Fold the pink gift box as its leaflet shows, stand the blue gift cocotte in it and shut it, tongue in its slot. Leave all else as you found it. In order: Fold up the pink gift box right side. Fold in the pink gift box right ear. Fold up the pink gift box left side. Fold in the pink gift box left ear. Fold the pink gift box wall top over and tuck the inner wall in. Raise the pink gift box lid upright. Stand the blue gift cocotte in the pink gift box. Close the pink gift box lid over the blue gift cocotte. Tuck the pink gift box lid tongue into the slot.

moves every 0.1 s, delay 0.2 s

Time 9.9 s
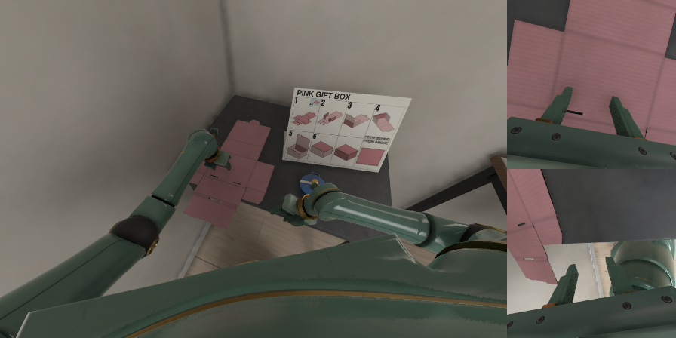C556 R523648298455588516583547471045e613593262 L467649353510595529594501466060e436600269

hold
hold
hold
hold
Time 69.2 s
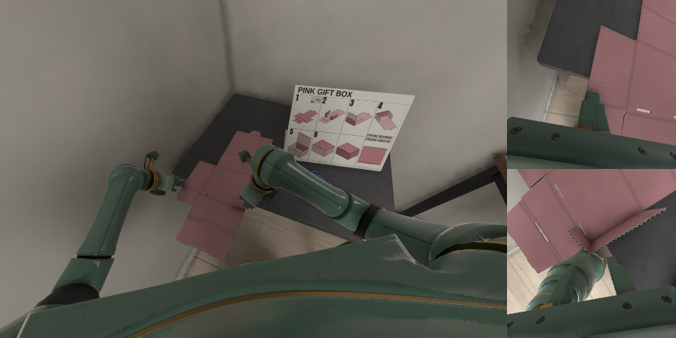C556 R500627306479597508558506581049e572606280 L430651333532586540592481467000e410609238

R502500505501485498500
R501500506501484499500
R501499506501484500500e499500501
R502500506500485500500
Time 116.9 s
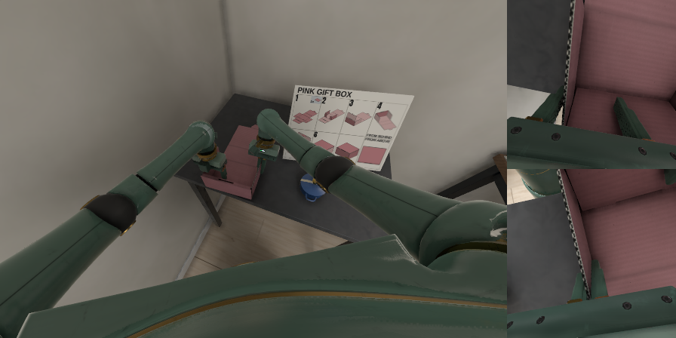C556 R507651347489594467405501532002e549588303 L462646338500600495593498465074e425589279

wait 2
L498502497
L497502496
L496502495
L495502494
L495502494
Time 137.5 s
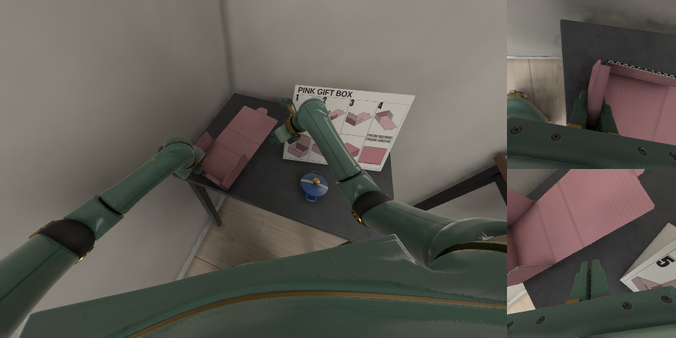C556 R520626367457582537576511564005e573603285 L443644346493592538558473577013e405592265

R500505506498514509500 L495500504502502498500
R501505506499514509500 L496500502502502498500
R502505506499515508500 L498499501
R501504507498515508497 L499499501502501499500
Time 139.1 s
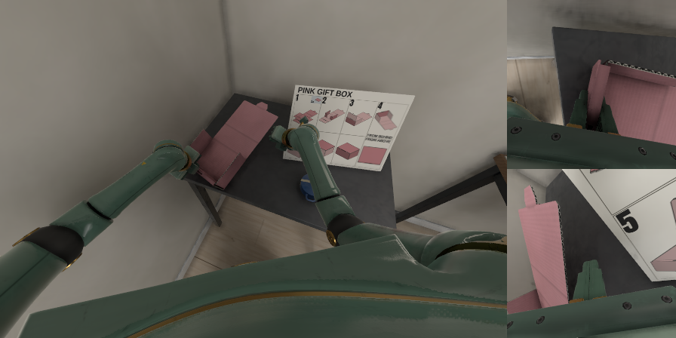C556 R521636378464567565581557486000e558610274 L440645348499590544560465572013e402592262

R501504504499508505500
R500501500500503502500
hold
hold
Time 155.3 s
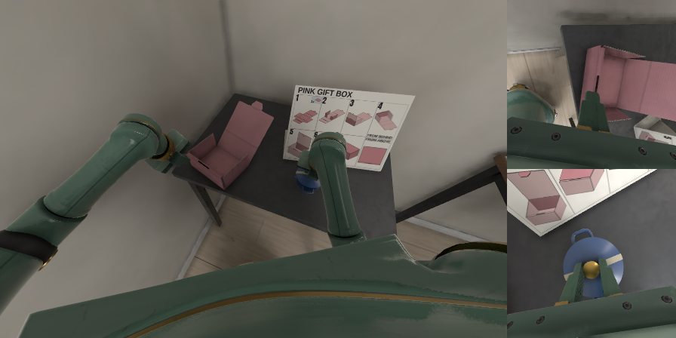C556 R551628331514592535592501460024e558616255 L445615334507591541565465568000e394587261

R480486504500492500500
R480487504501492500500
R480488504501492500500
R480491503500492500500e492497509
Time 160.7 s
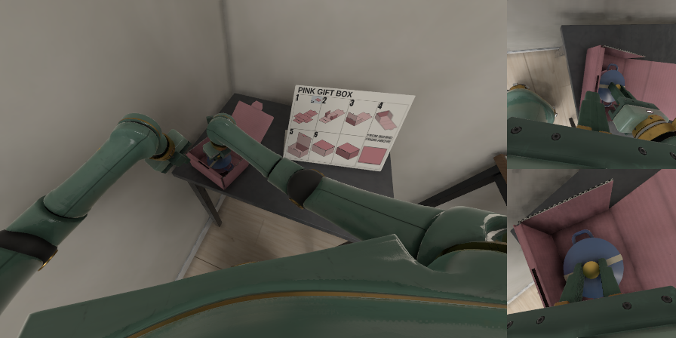C556 R464639358474593528574500567024e531590294 L445615334507591541565465568000e394587261

R500500499
R500500499
R500500499
R500500499
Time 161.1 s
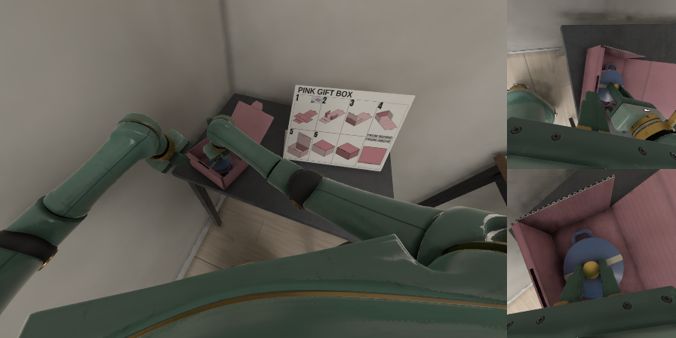C556 R464641358474593528574500567024e531591294 L445615334507591541565465568000e394587261

hold
hold
R500499499499500500500
R500500499
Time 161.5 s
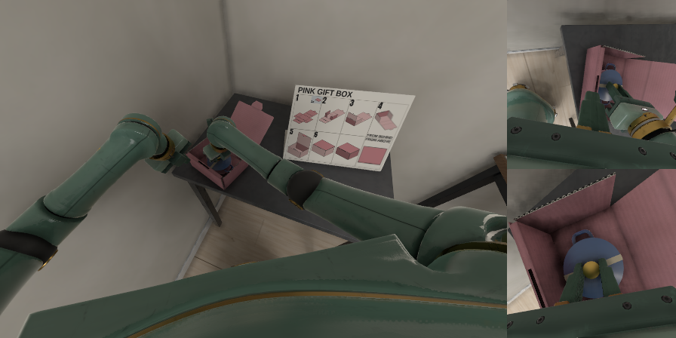C556 R464641358474592528574500567024e531591294 L445615334507591541565465568000e394587261

hold
R500501499500500500521
R500501500
hold
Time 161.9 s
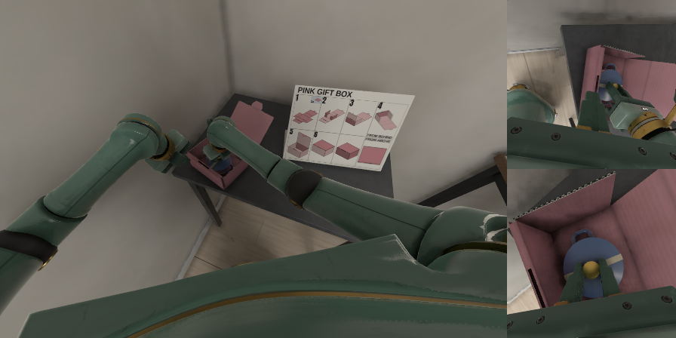C556 R464642358474593527574501567026e531591294 L445615334507591541565465568000e394587261

hold
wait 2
R503486497500503500500
R506473495500507501500e507505499
R508473495500509502500
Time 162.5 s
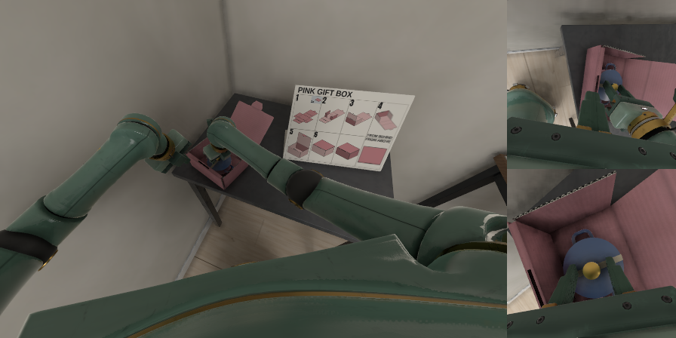C556 R464642358474593527574501567045e531590294 L445615334507591541565465568000e394587261

R509480495499510503500
R510485497498513505500
R510487498498515508500
R511489499497515509500
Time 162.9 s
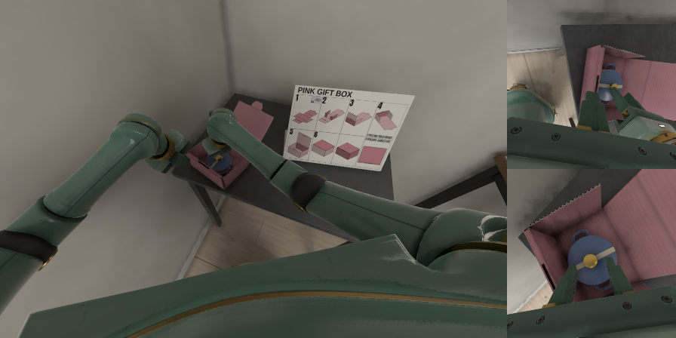C556 R467632356475592530581503558045e534593293 L445615334507591541565465568000e394587261

R512490499497515509500
R512490500497516509500
R512491500497516508500
R513492501498515508500
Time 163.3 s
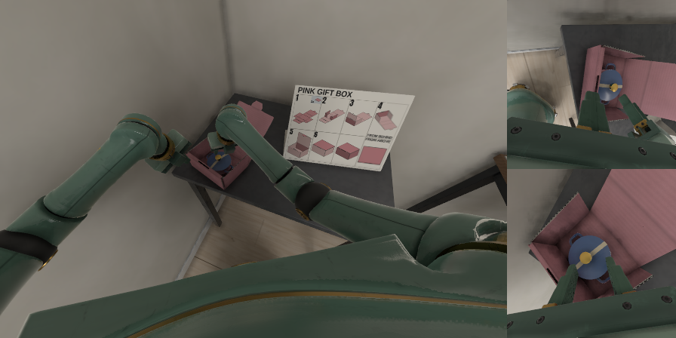C556 R473626355470589533592518535045e537599288 L445615334507591541565465568000e394587261

R513493502498515509500
R514494503497515509500
R514494503497515509500
R514494504498515508500
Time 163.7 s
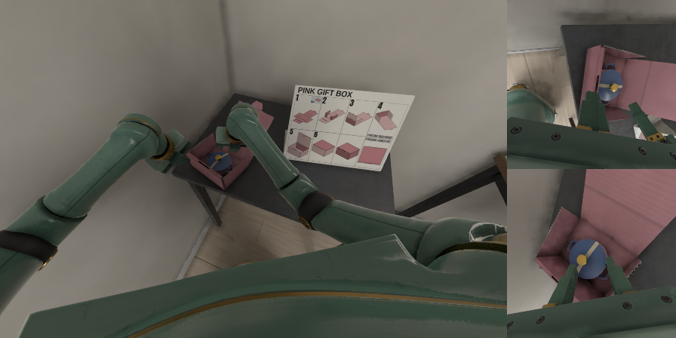C556 R478623355466586537594532512045e539602284 L445615334507591541565465568000e394587261

R514495503498516508500
R513495503497516509500
R513497503497515509500e504505493
R513498504498515509500
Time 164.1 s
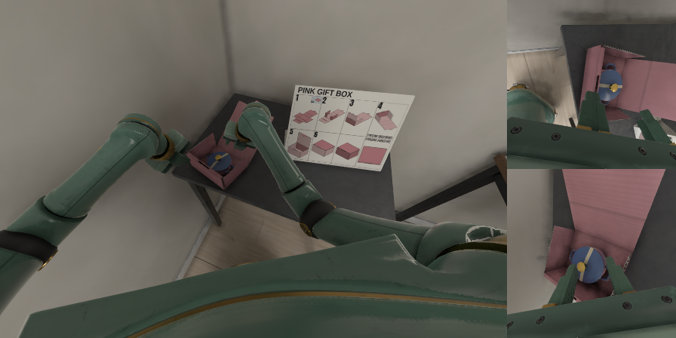C556 R483621357464584542590543491045e540604280 L445615334507591541565465568000e394587261

R513499503497515509500
R513498502496514510500
R513500502496513511500
R512499503496513511500
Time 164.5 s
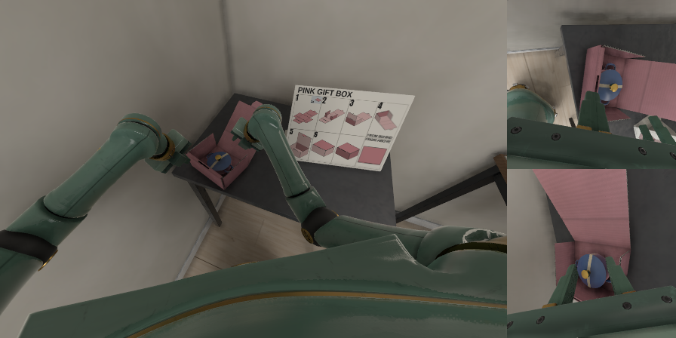C556 R489620358462580546576555467045e541607276 L445615334507591541565465568000e394587261

R513499502496513511500
R514499502496514511500
R514499503496514511503
R514498504496513511500
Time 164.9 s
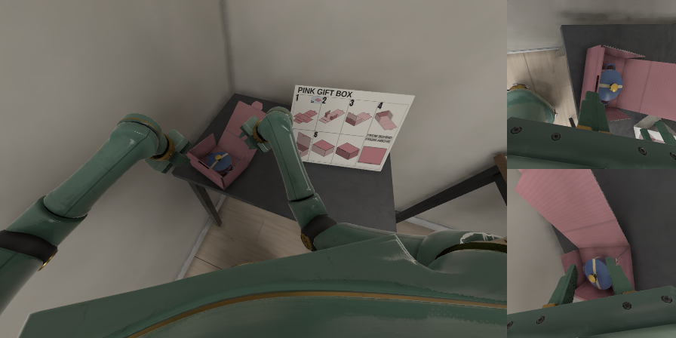C556 R495620359459576549558564450045e540609272 L445615334507591541565465568000e394587261

R514499503496513511500e508504495
R514500503496513512500e514504497
R514499504496513512500e509503496
R514500504495513511500
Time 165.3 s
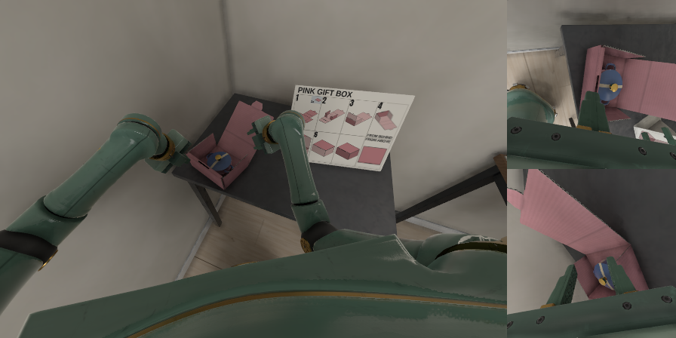C556 R501620361456572554534568436048e543611269 L445615334507591541565465568000e394587261

R512500504495513511500
R511499505496513511500e503502496
R512499506496514511500e510503498
R512499506496514511500e505502498
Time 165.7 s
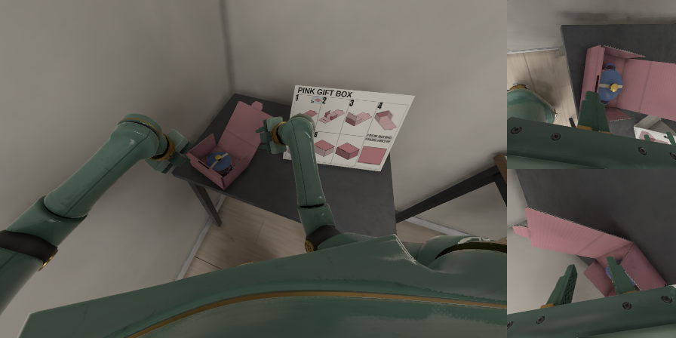C556 R506620362455569557512567427048e543611268 L445615334507591541565465568000e394587261

R510499506496513511500
R508499506496513511500
R506499507496513512500e499500499
R506499509496513512500e505501502
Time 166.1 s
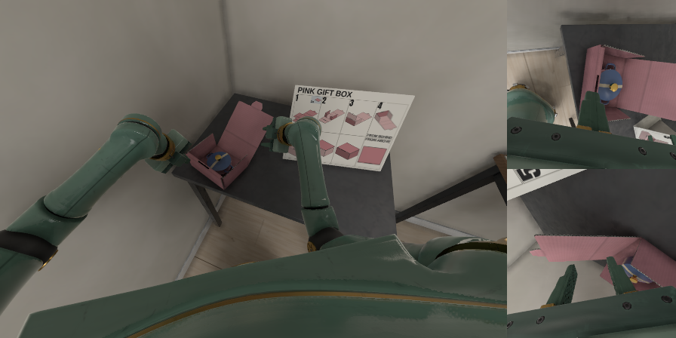C556 R510619365456565562485562423048e544612267 L445615334507591541565465568000e394587261

R505499509496512512500e501500502
R504500509496511513500e496498502
R502500509496511513500e499499503
R503501510495511513500e505500504
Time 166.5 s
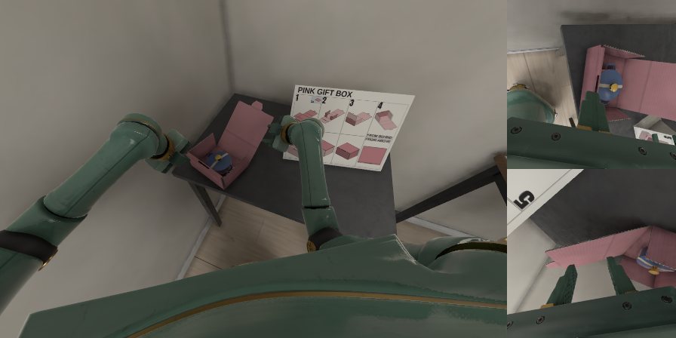C556 R513619369456561566460552425048e544612267 L445615334507591541565465568000e394587261

R504502511495510514500e502499504
R504502511496510514500e495498502
R503503511496511513500e493498502
R503503511496511513500e498498503
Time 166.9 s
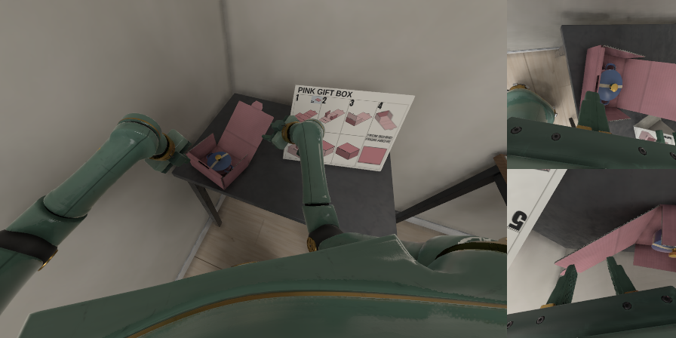C556 R514619374455557569439536430048e544611268 L445615334507591541565465568000e394587261

R503503511496510514500e498498503
R503504511496510514500e495498503
R502505512496511513500e497498504
R502504513496511513500e497497505
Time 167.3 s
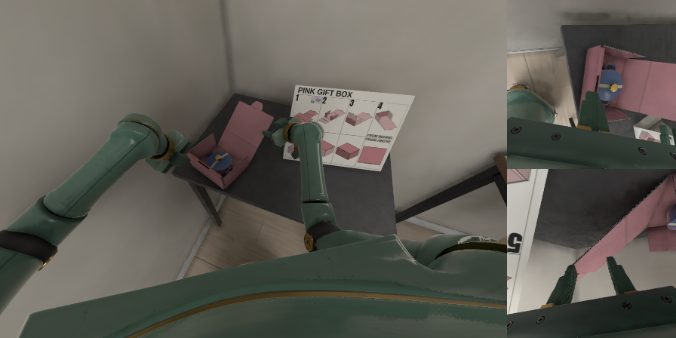C556 R515621379455552572422517439048e543610270 L445615334507591541565465568000e394587261

R502505513495511513500e495496506
R501505513495511514500e496496506
R501504513496510513500
R501503508498506507500
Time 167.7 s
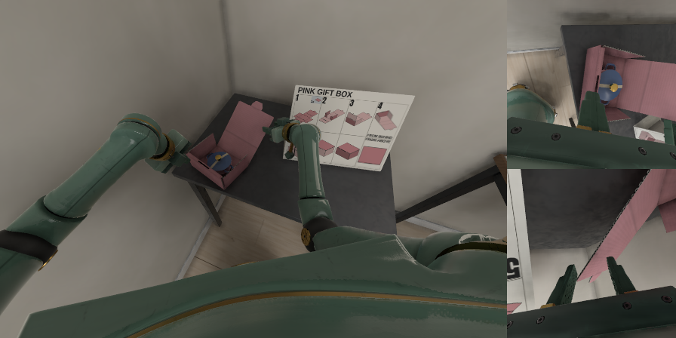C556 R516623386457548577411493454048e540608273 L445615334507591541565465568000e394587261

R500501502500502502500
hold
hold
R494499506499500501500
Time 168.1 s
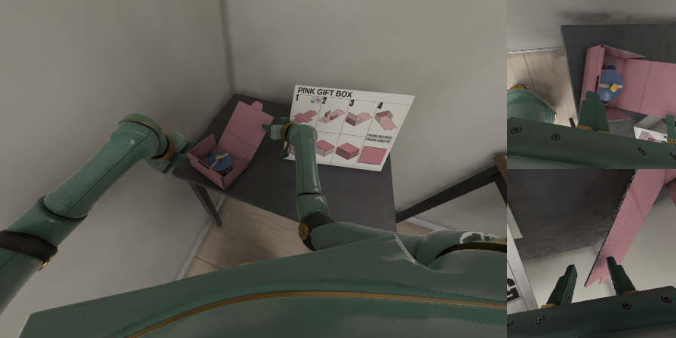C556 R517624389458546578409483461048e540608274 L445615334507591541565465568000e394587261

R488498510499501502500
R489496507501500504500
R493492500504498506495
R495487494506497507500
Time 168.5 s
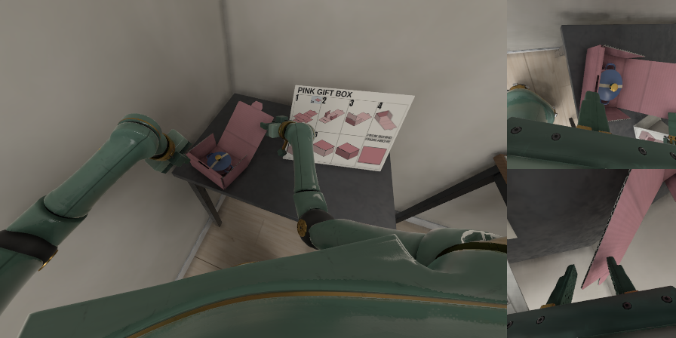C556 R514624391458546578409482462048e538606276 L445615334507591541565465568000e394587261

R495483491507497507496
R494483490507496507500
R494485490507496507496
R494487491506495508500
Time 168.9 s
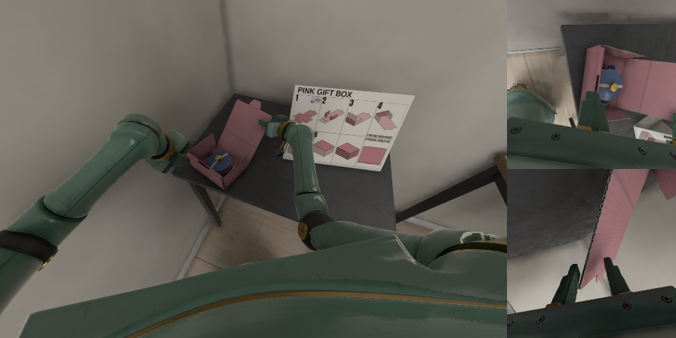C556 R511618389450534580413476456039e540608273 L445615334507591541565465568000e394587261

R494489491504494509495
R494490492504493509500
R494491493504493508495
R494491492504493507500
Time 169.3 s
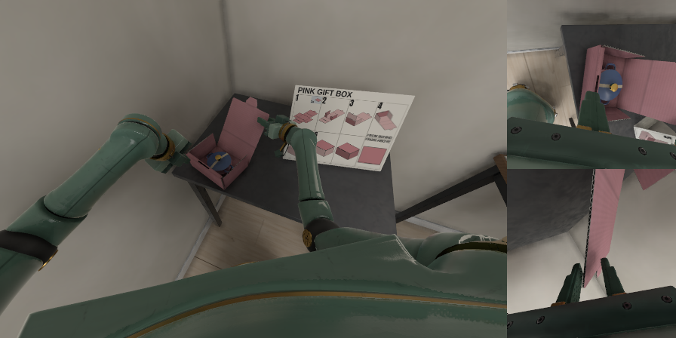C556 R508613385441521578420469448030e544610271 L445615334507591541565465568000e394587261

R494490491504493507494
R493490490503492507500
R492492489503491506493
R492493490503490505500
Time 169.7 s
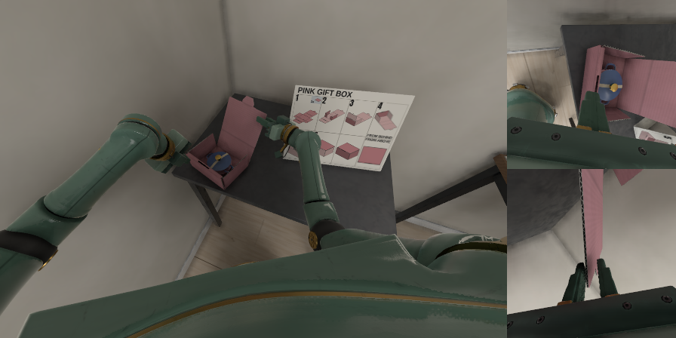C556 R506610382432511573429465439019e546611271 L445615334507591541565465568000e394587261

R493493492503491505500
R497495495
R499498498501498501500
hold
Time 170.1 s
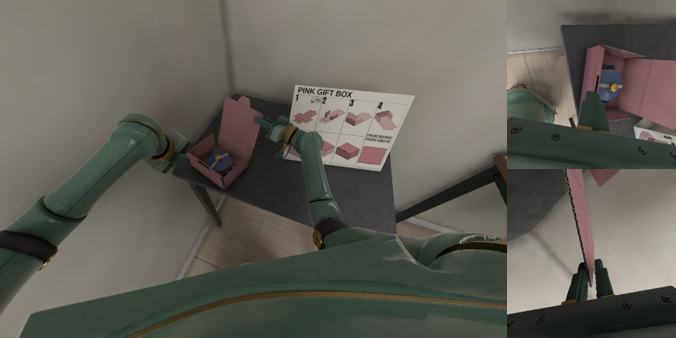C556 R503606378423502563441462429012e549611272 L445615334507591541565465568000e394587261

hold
hold
R500500499500500500488
hold
hold
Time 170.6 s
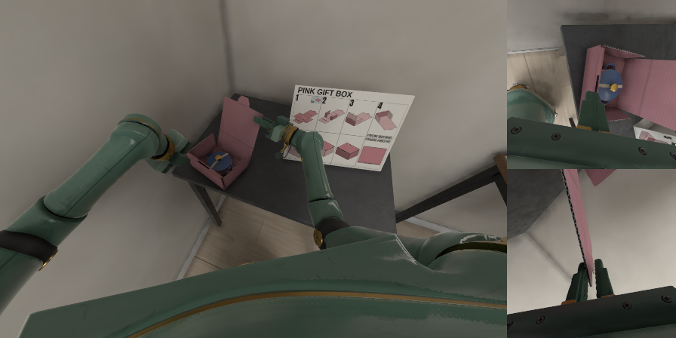C556 R503606378422501562442462428012e549611272 L445615334507591541565465568000e394587261

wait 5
R500500500
hold
hold
R497499496504500497500
R494497492508500494500
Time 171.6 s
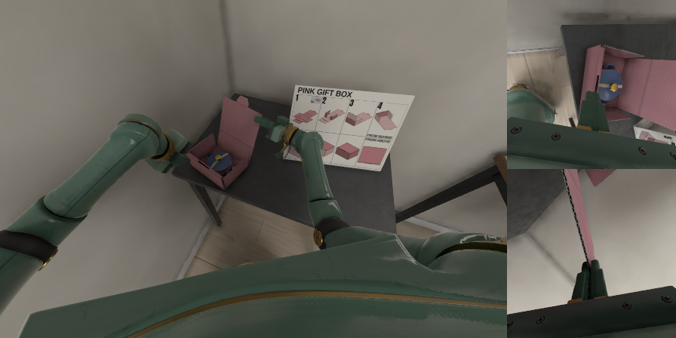C556 R503606378422501562442462428002e549611272 L445615334507591541565465568000e394587261

R493497490510500492500
R493498491510500492500
R494499492510500492500
R495500492510500492500
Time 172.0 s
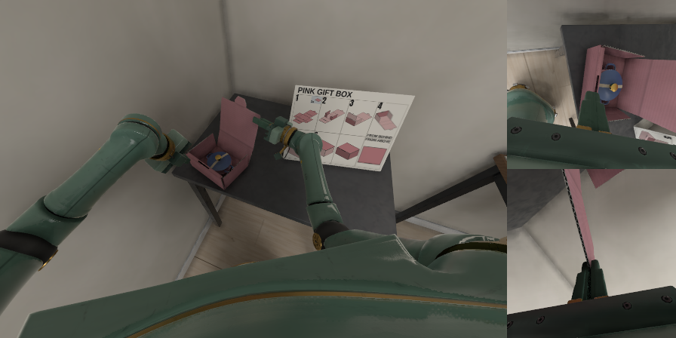C556 R501605375422501562440473425002e548611270 L445615334507591541565465568000e394587261

R495501492510500492500
R495501492510500492500
R495502492510500492500
R496503493510500492500
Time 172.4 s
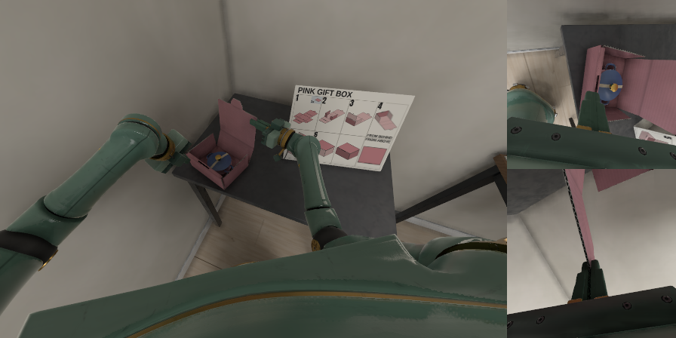C556 R498605372422501562438490422002e547612267 L445615334507591541565465568000e394587261

R496504493510500493500
R495504493509500493500
R495504492509500493500e503503494
R495504492509500493500e509503494
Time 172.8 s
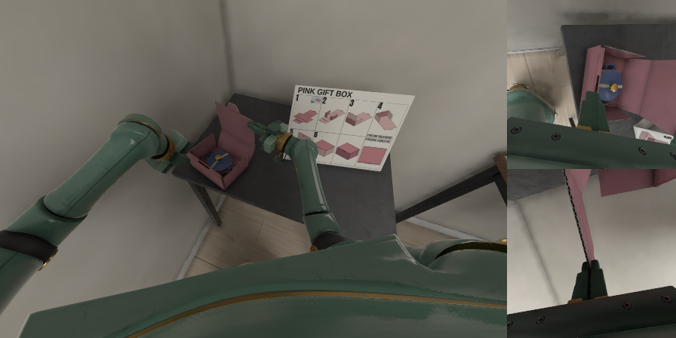C556 R495606368422500563438510422002e546613263 L445615334507591541565465568000e394587261

R496505493509500493500e507502495
R496506493509500493500
R496507493508500493500
R496507494508499494500
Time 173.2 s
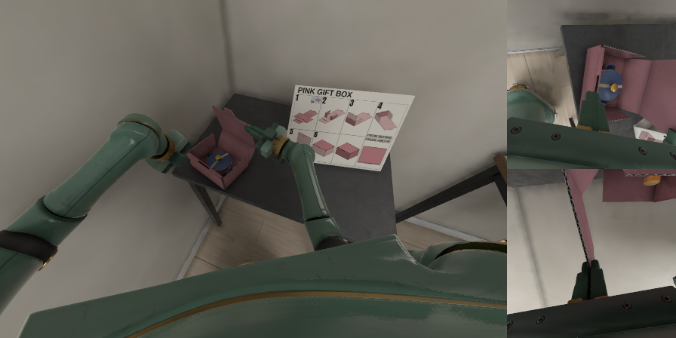C556 R493608365422500563439524424002e548614261 L445615334507591541565465568000e394587261

R496507495508500494500
R496507495508500494500e503502496
R496508495507500494500e507502498
R497508495507500494500e507501498
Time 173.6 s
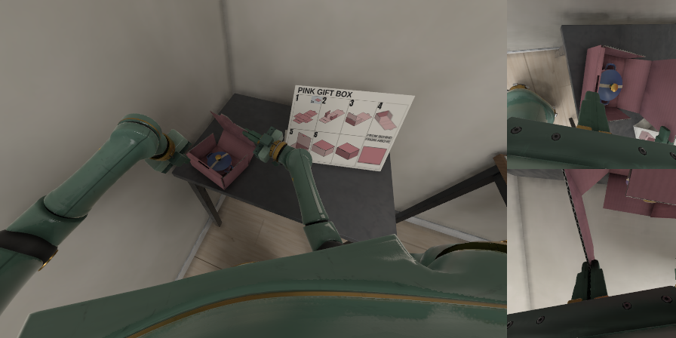C556 R491611363422500563443541429002e548615258 L445615334507591541565465568000e394587261

R497508495507500494500
R498510496507500495500
R498510496506500495500
R498510496506500495500
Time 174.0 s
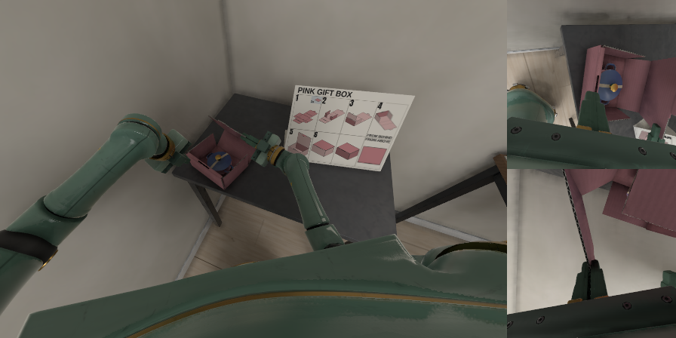C556 R490614361422500563446552433002e549615257 L445615334507591541565465568000e394587261

R497511497506500495500
R497511497506500495500e502501499
R498510497506500495500e505501500
R498511497505500495500e504501500
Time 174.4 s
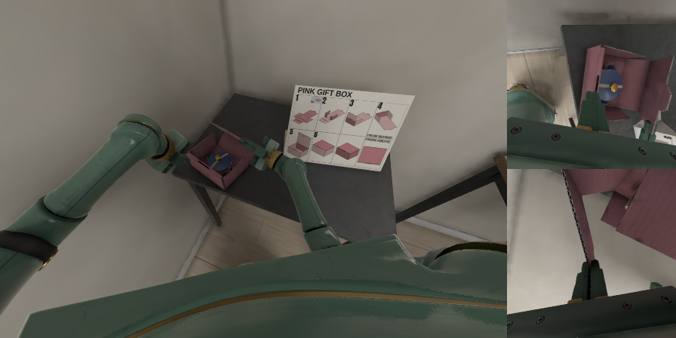C556 R488620359422499562451563440002e549615256 L445615334507591541565465568000e394587261

R499512498505500495500e501500499
R499513498505500495500
R500512497505500496500
R500511497505500496500
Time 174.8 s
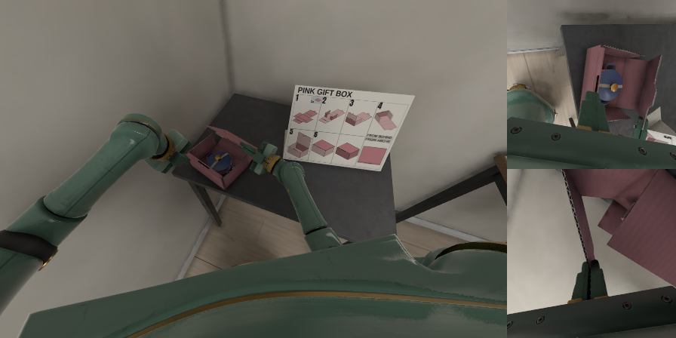C556 R488624358422499562456571445002e550615256 L445615334507591541565465568000e394587261

R500509497504500497500
R500507498503500498500e503501500
hold
hold
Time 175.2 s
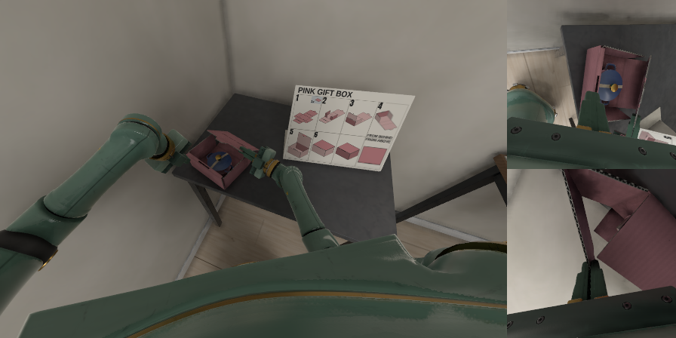C556 R487629357422499562461578452002e548615256 L445615334507591541565465568000e394587261

hold
hold
R499497497501500499500
R498493495502500498500
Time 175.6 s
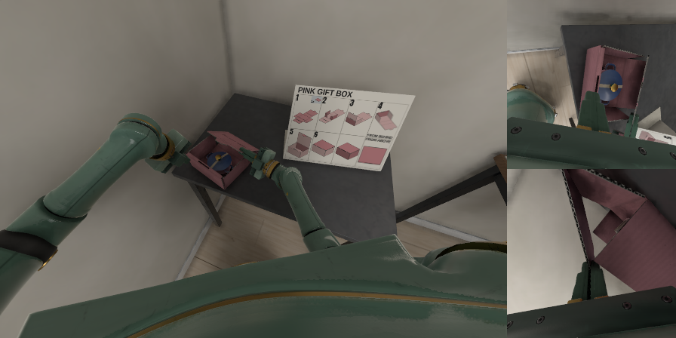C556 R487629357422499562461579452002e549615256 L445615334507591541565465568000e394587261

R497492494502500498500
R496493494502500498500
R496493493503500498500
R496494493503500498500e505501495
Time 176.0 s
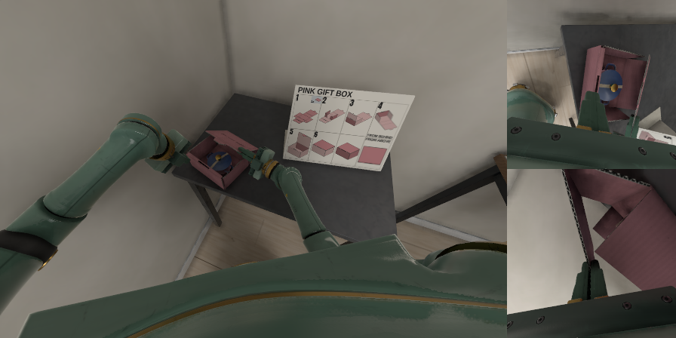C556 R486627355422500562463581454002e549616254 L445615334507591541565465568000e394587261

R495494493502500498500e508501497 L501499502499500499500
R495495493502500498500e507501497 L503499505498500498500
R495496493503500498500 L504499506497500498500
R494496493503499497500 L505500505497500498500
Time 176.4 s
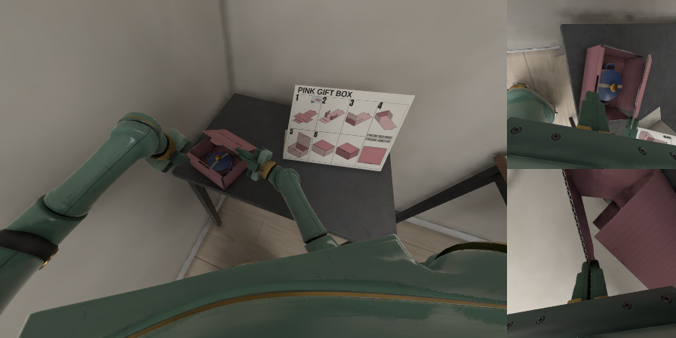C556 R483624353422500563466584458002e550616252 L445614335508591540564465568000e394587261

R493496492503499497500 L504500504497500498500
R493496491503500498500 L504499504497500498500
R493498491503500498500 L504499505497500498500
R493499491504499497500e504500496 L504500505498500498500
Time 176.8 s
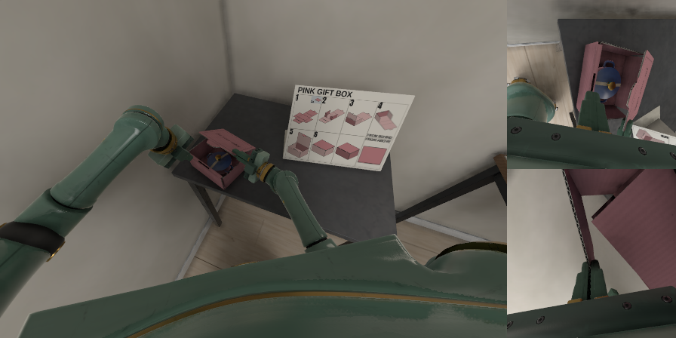C556 R480623349422499563469587462002e550616249 L447614338511593535563467570000e396586265

R493499491504499497500e507501498 L503500504499499499500
R493499491503499497500e506501498 L503501504
R493500490503499497500e505501497 L503502504500500500500
R492501490504499497500e504500497 L503503504
